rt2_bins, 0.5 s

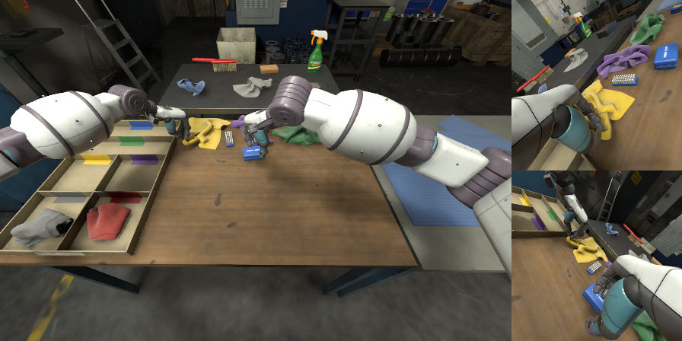R 688 -3 951, 0 0 -100, 87 50 0, 48, tips 21 24 153, 30 92 154, 6 92 155. L 840 315 865, 0 0 -100, -83 55 0, 0, tips 20 -56 150, 32 -69 155, 6 -63 151. Base. Head 0 50. Camera 205 0 1408, 64 0 -77, 0 -100 0

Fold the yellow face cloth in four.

0 175 180 121 128 128 128 152 128 128 128 128 128 128 128 128 128 120 152 141 128 128 128 255 128 127 128 128 128 128 128 129 128 128 128 128 128 128
